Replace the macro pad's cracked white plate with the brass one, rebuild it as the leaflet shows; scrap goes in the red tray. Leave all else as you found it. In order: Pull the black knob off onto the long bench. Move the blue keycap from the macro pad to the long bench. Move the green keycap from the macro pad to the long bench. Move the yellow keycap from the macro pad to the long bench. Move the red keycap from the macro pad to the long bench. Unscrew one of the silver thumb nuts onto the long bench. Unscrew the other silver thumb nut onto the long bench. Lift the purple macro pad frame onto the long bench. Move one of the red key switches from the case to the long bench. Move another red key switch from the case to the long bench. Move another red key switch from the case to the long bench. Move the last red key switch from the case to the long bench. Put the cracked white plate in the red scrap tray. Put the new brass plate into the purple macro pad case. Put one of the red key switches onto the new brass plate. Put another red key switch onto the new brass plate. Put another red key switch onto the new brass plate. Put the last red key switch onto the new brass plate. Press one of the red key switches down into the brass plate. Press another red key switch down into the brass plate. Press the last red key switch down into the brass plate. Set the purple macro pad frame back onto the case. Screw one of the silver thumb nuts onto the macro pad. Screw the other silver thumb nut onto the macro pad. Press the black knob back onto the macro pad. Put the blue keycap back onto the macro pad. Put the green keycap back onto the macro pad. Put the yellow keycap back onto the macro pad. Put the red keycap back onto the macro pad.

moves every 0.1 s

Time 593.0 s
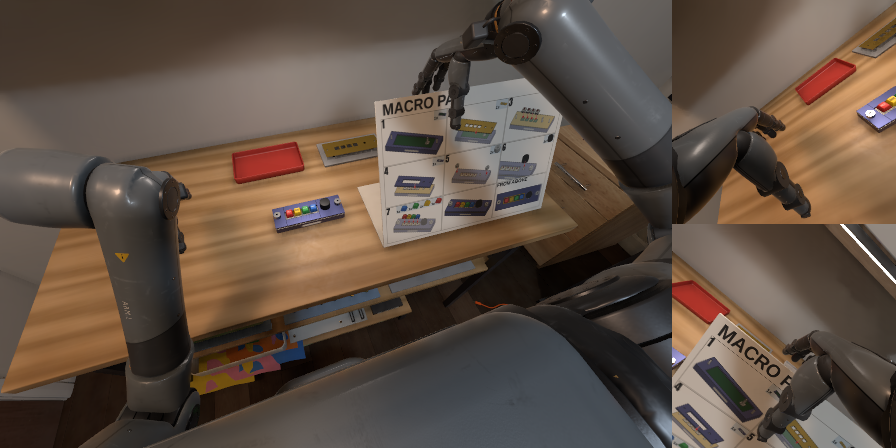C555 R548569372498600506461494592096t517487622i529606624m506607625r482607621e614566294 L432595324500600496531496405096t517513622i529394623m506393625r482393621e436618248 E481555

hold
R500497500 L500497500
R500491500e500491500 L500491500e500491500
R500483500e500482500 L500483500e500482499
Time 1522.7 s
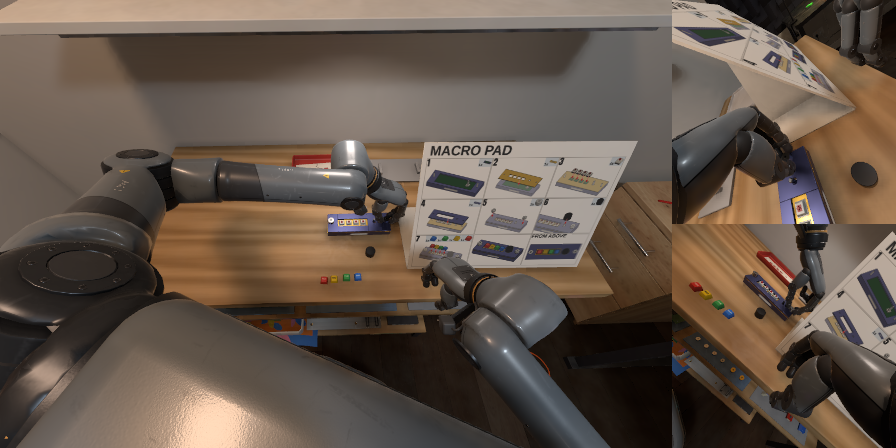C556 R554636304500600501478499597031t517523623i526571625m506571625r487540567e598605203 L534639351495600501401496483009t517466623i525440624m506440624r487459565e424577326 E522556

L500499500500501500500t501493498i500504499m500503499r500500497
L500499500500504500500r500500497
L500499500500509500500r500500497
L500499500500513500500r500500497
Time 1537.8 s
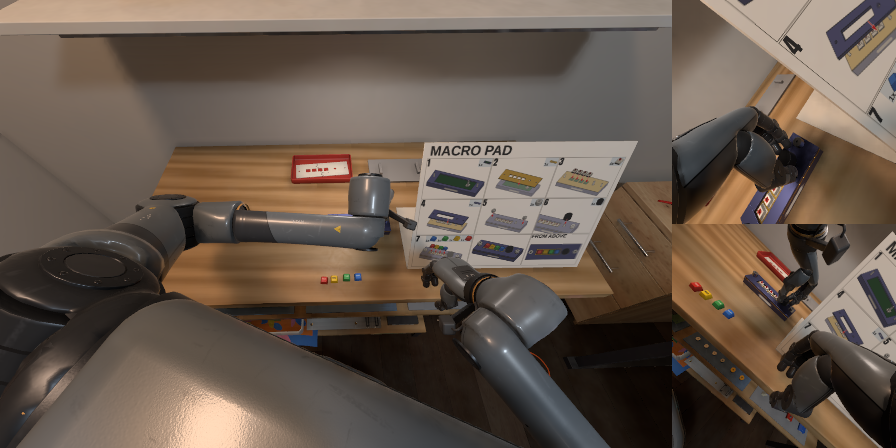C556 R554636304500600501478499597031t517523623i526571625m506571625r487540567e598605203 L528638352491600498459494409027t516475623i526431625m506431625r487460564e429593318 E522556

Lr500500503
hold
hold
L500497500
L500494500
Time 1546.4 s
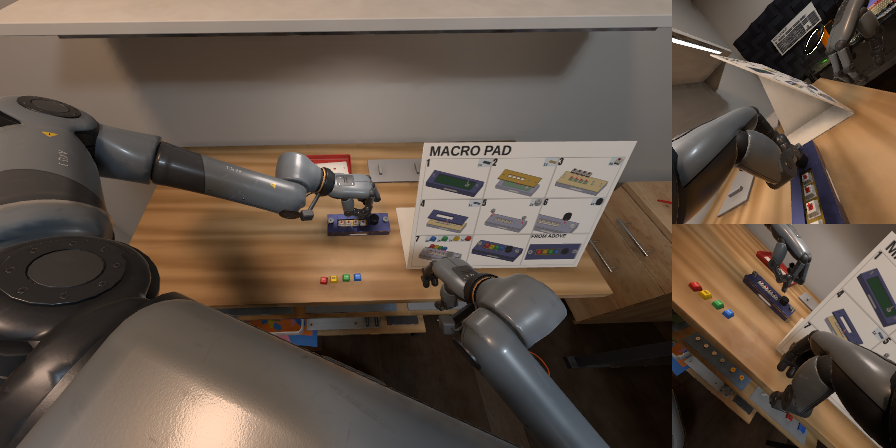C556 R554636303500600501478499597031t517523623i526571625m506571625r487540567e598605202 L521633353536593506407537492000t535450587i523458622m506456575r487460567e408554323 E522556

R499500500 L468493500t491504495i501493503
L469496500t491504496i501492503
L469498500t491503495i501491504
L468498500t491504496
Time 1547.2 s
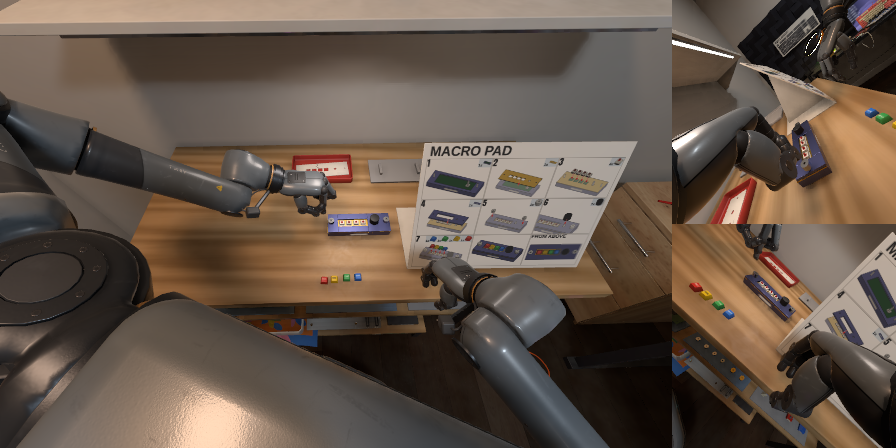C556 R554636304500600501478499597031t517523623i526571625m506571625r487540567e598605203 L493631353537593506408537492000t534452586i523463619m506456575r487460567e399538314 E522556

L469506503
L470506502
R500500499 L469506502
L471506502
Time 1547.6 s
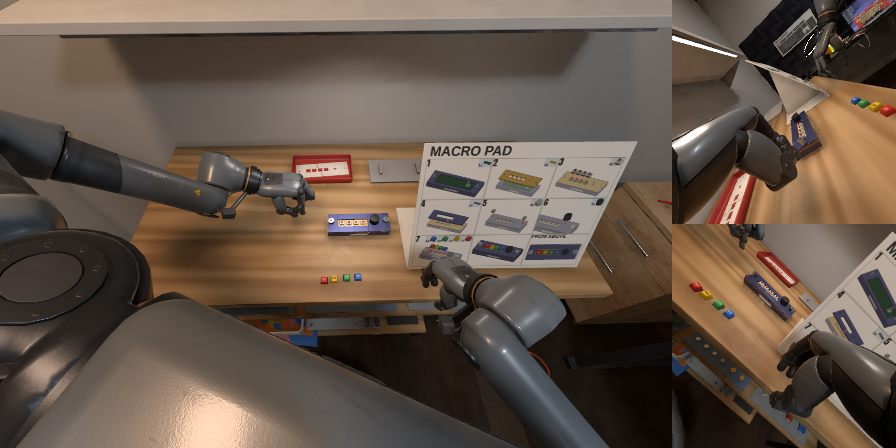C556 R554637303500600501478499597031t517523623i526571625m506571625r487540567e598605203 L479633354537593506407537491000t534452586i523463619m506456575r487460567e396537309 E522556

L476505502
L481504501
L486503501
L492502500
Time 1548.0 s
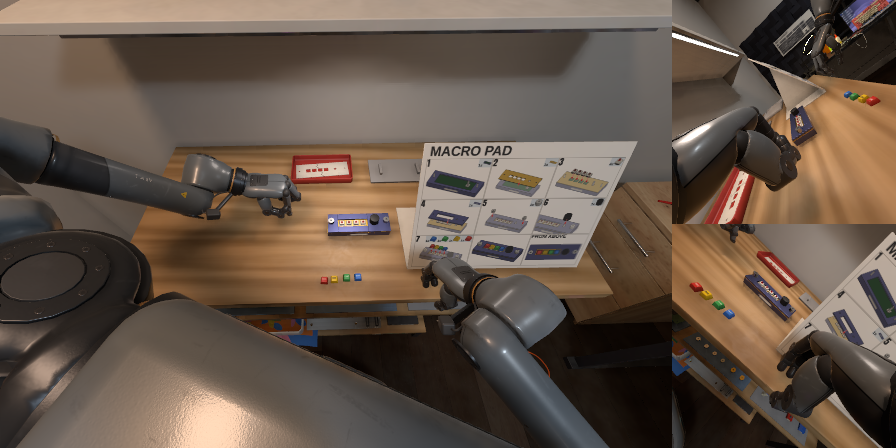C556 R554636303500600501478499597031t517523623i526571625m506571625r487540567e598605202 L472635354537593506407537492000t534452586i523463619m506456575r487460567e394536307 E522556

L497501500
hold
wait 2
Rt500499500i500502500
Rt500492502i501510502m500492496
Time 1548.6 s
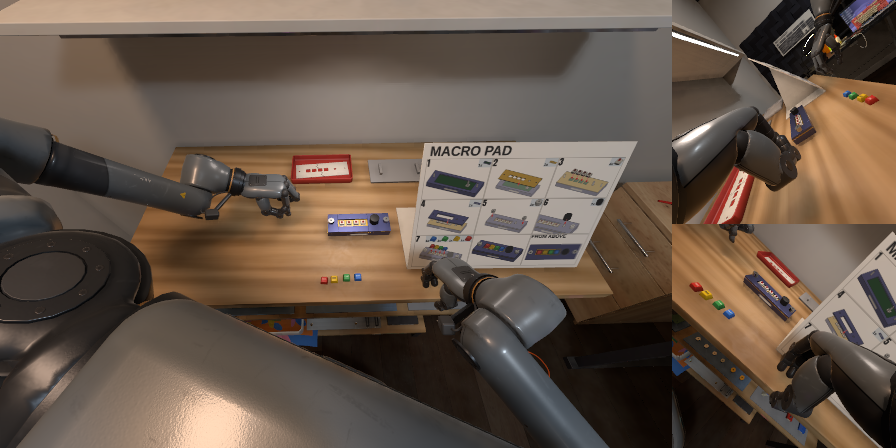C556 R554637303500600501478499597031t517523623i526571625m506571625r487540567e598605203 L471635354537593506407537492000t534452586i523463619m506456575r487460567e394536307 E522556

Rt500483502i502520502m500481479
Rt500472500i503529500m500474461
Rt500472497m500482459
Rm500494475
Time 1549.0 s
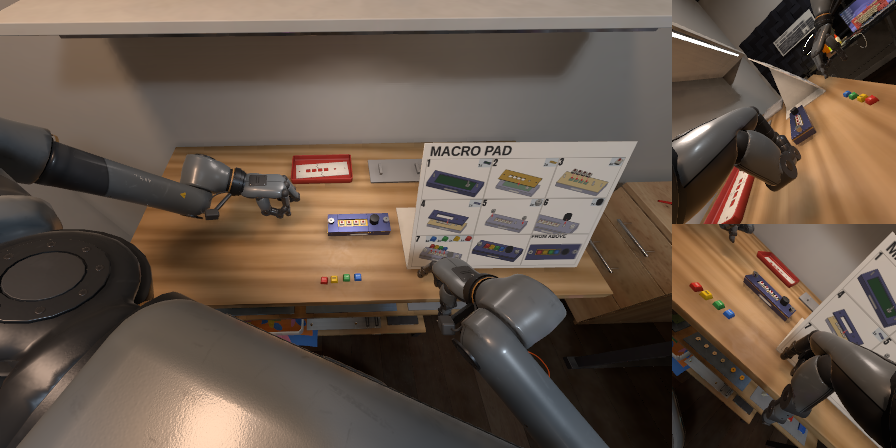C556 R554637303500600501478499597059t517497625i528600626m506545588r487540567e598605203 L471635354537593506407537492000t534452586i523463619m506456575r487460567e394536307 E522556

Ri500506498m500498490
Rm500500495
hold
R498500501500501500500t500501500i500499500m500500497
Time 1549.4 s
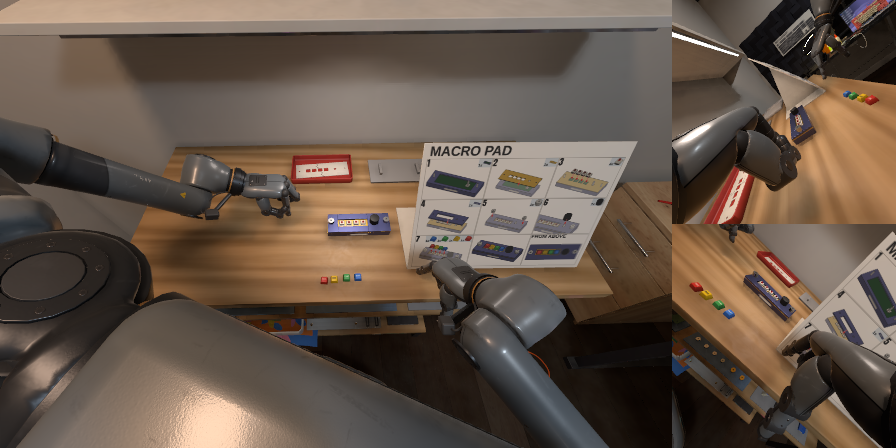C556 R554637303500600501478499597070t516488622i529604624m506544576r487540567e598605203 L471635354537593506407537492000t534452586i523463619m506456575r487460567e394536307 E522556

R493500501500502500500t500505502i499494502m500500497r500500499
R487499502501504500500t500504501i499496500m500500499r500499500
R481499502501507500500t500508501i500497499
R478499503501508500500t500511500i499494499
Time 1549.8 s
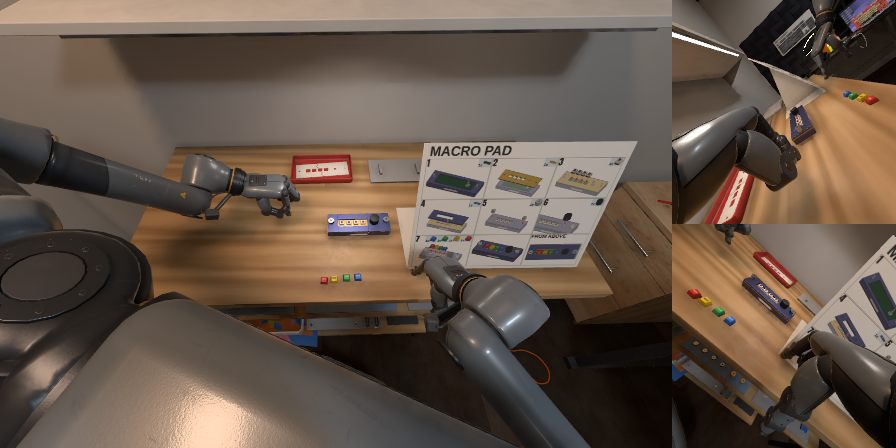C556 R549636304500600502484498599061t517493623i528597626m506544574r487540567e594609205 L471635354537593506407537492000t534452586i523463619m506456575r487460567e394536307 E522556

R477498504501508500500t500511498i499493499
R478499505501508500500t500512492i499491494r500501500
R479501506501508500500t500506494i499491491
R479503507501507500500t500505493i499493490
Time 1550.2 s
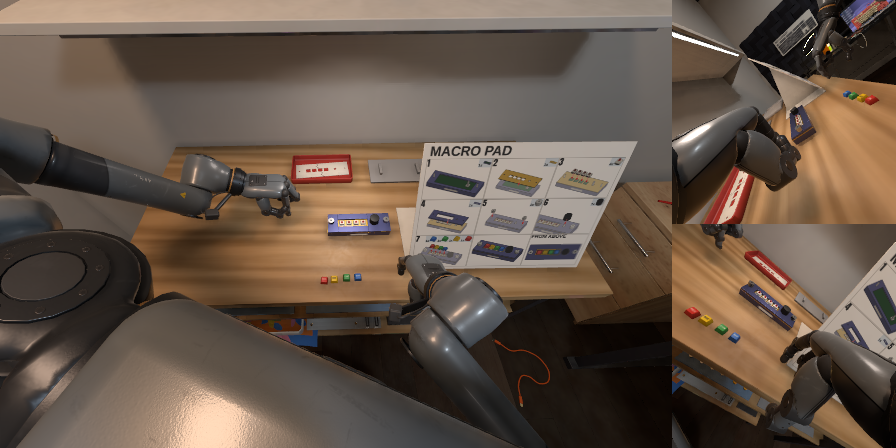C556 R540636306501600503496497600040t517508618i527585621m506544575r487540567e586615210 L471635354537593506407537492000t534452586i523463619m506456575r487460567e394536307 E522556

R480505508501507500500t500504493i500497493
R480506509501507500500t500504493i500496493
R480506510501507500500t500504494i500496494
R479506510501507500500t500505496i500495496
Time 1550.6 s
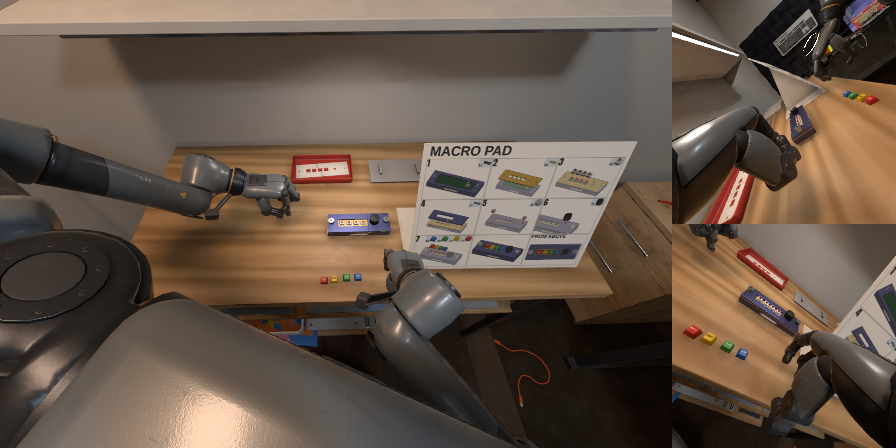C556 R531638310501600504507496600033t517512610i527579611m506544575r487541567e577619216 L471635354537593506407537492000t534452586i523463619m506456575r487460567e394536307 E522556

R479506510501507500500t500505497i499495498
R480505509501507500500t500505498
R480504509501507500500t500505499i499495499e484504516
R481507509501506500500t500505500i499495500e485503514
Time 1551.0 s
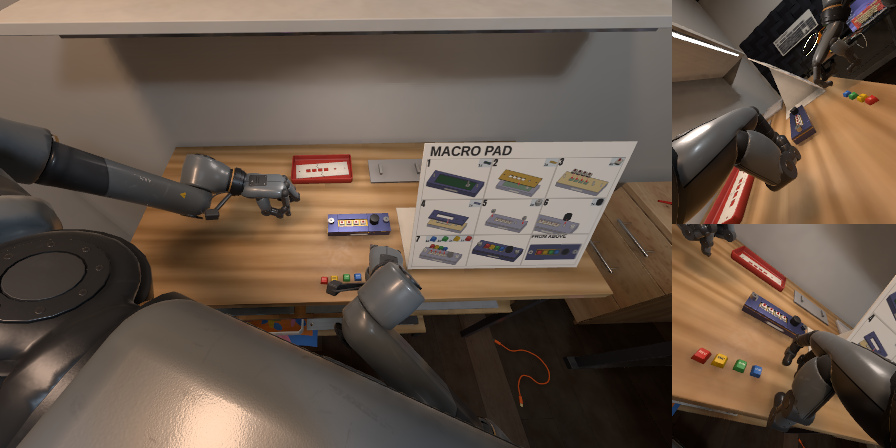C556 R522641314502600505517494598024t517518607i526574609m506544575r487541567e569621223 L471635354537593506407537492000t534452586i523463619m506456575r487460567e394536307 E522556

R483511509501505500500i499495500e486502510
R487514506i500496500
R493514503500501500500t500502500
R497512501t500502500i500499500
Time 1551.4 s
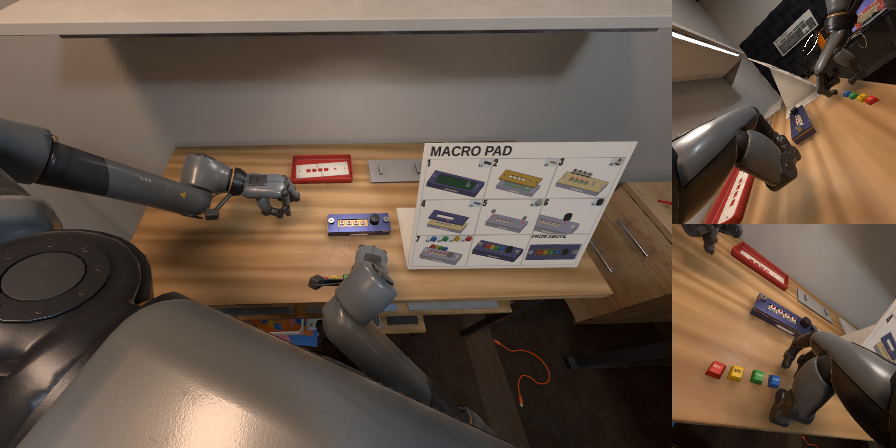C556 R517646317502600506522494597018t517522608i526568609m506544575r487541567e565622225 L471635354537593506407537492000t534452586i523463619m506456575r487460567e394536307 E522556

R499510500t500499500i500499500
R500506500t500502499i500496499m500500499r500500498
Rt500499500i500499500m500500501r500499500
Rt500503499i500498499m500500499r500500499
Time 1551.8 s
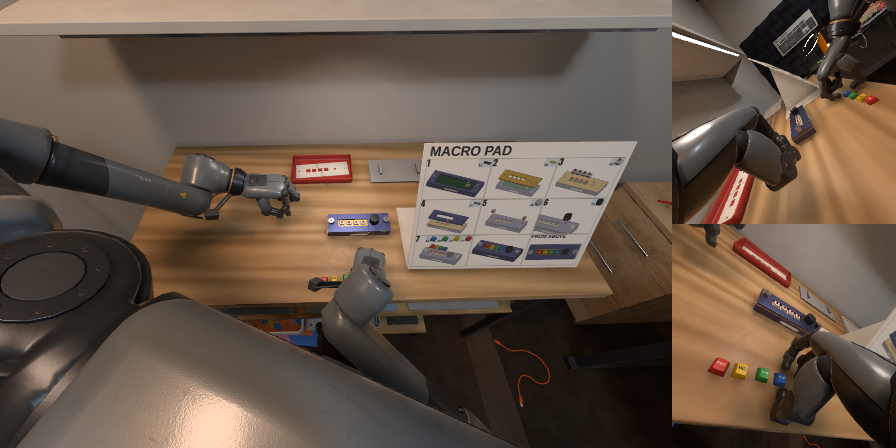C556 R516649317502600506522494597015t517523607i526566608m506544574r487541566e565622225 L471635354537593506407537492000t534452586i523463619m506456575r487460567e394536307 E522556

Rt500501501i500502501m500500501r500500501
Rt500501500
Ri500502501
hold
R500501500
R500502500
R500503500
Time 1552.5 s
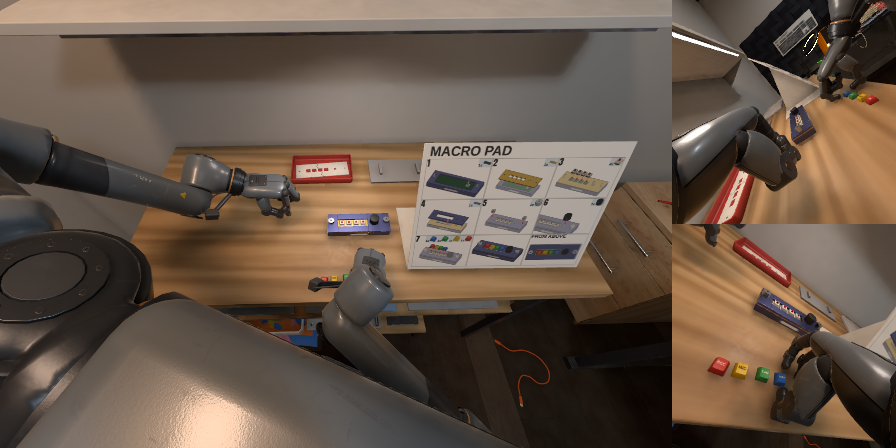C556 R516649317502600506522494597015t517525607i526568609m506544575r487540567e565622225 L471635354537593506407537492000t534452586i523463619m506456575r487460567e394536307 E522556

R499503500
R499503500
hold
R500502500
hold
R500502500500500500500
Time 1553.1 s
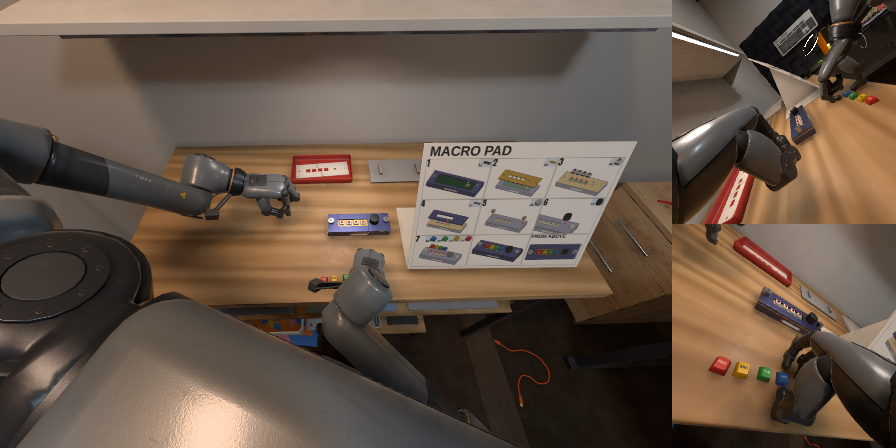C556 R516650317502600506522493597015t517525607i526567608m506544575r487540567e565622225 L471635354537593506407537492000t534452586i523463619m506456575r487460567e394536307 E522556

Ri500501501
Rt500500501
Rt500505501i500496501
R500501500
Ri500495500
Ri500495500
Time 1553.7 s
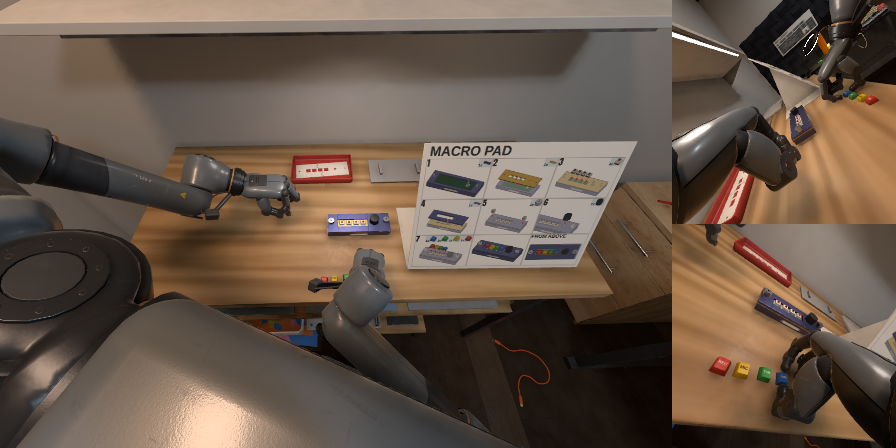C556 R516650317502600506522493597010t517528608i526564609m506544575r487540567e565622225 L471635354537593506407537492000t534452586i523463619m506456575r487460567e394536307 E522556

Ri500495500
Rt500501500i500495500
R500501500t500502500i500495500
Rt500503500i500497500
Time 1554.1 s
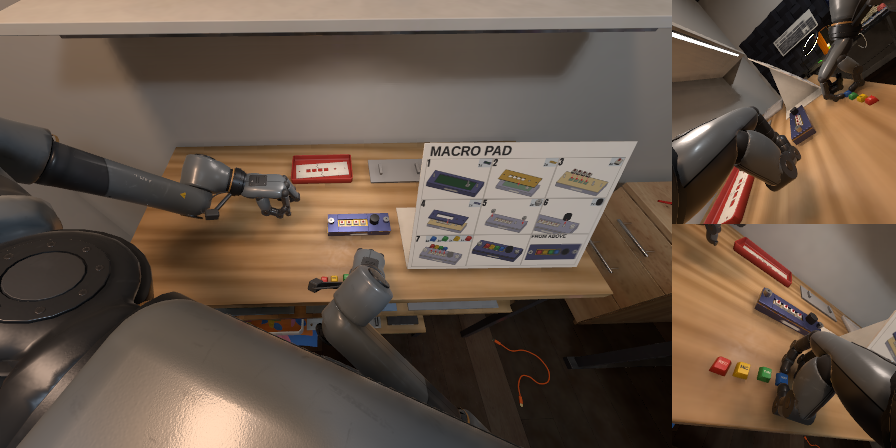C556 R516650317502600506522493597006t517530608i525559609m506544575r487540567e565622225 L471635354537593506407537492000t534452586i523463619m506456575r487460567e394536307 E522556

Rt500501499i500498499m500500499
Rt501503498i500497497m500500497r500500497
hold
Rt500505499i499495498m500500497r500500497
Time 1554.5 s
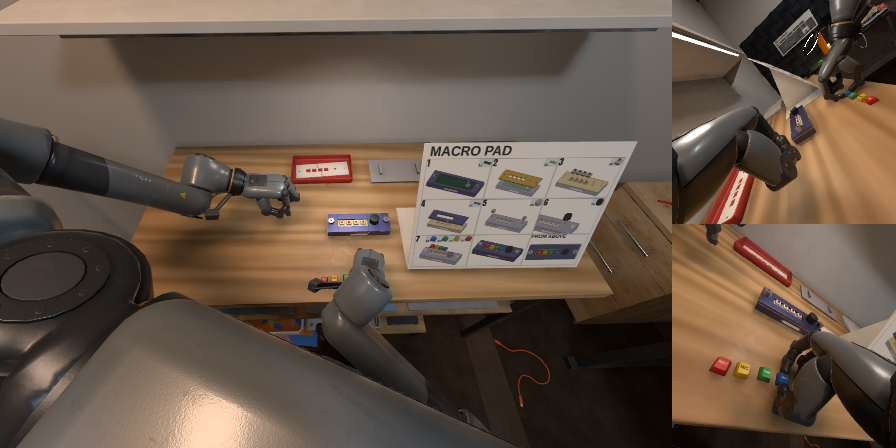C556 R516650317502600506522494597005t518530607i525559608m506544573r487540565e565622225 L471635354537593506407537492000t534452586i523463619m506456575r487460567e394536307 E522556

Rt500504499m500500497r500500497
R501500500
Rm500500497r500500497
R500500500t500506498i499494497m500500497r500500497
